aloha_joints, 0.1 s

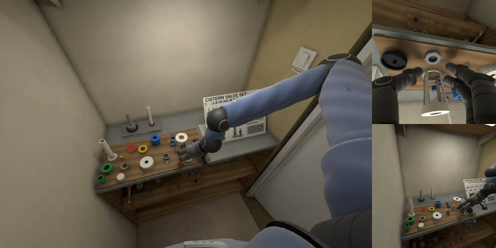R joints 93 45 -115 141 -57 -43 72, 560 -117 890, 44 24 -87, -26 96 13, 46, tips 0 -36 176, 15 33 178, -15 33 178. Torso joints 725. Camera 136 -22 1544, 70 -14 -70, -19 -98 0
[1.618, 0.788, -2.012, 2.469, -0.990, -0.758, 1.248, 0.30, 0.000, -0.036, 0.176, 0.015, 0.033, 0.178, -0.015, 0.033, 0.178, 0.725]

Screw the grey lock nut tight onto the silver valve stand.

[1.597, 0.781, -2.017, 2.459, -0.986, -0.784, 1.236, 0.31, 0.000, -0.036, 0.177, 0.015, 0.033, 0.177, -0.015, 0.034, 0.178, 0.725]
